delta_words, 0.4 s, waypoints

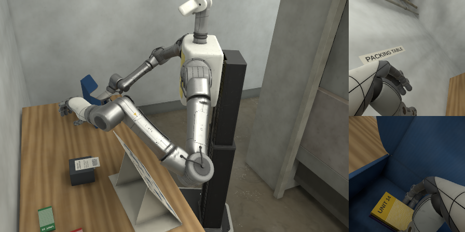R -427 971 1690, -1 100 0, -87 -1 -49, 54, tips 12 12 134, 26 82 135, 7 83 135, -11 46 60. L -356 568 942, -52 77 37, 63 64 -44, 34, tips 15 -26 134, 25 -76 136, 6 -76 135, -11 -76 131. Base. Camera 1009, 2 50 87, 100 -5 0

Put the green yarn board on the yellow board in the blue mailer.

R right 11 up 86 away 5 tipaway 0 open 12t500497500i500509500m500508500r500498508 L right 1 tipaway 0 open 1t500499500i500500500 B500500500
